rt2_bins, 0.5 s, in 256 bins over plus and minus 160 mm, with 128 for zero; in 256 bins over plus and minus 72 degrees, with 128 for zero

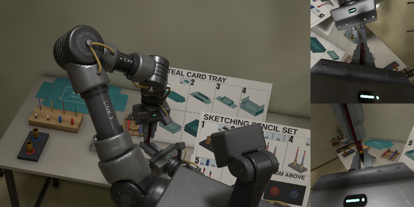R 372 375 924, 31 95 -1, 95 -31 -1, 10. L 367 362 982, 0 1 -100, -70 71 0, 13. Base. Camera -541 -9 1950, 71 28 -65, 43 -90 9

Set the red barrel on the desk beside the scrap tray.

0 128 128 128 128 128 128 240 128 128 128 128 128 136 230 128 128 128
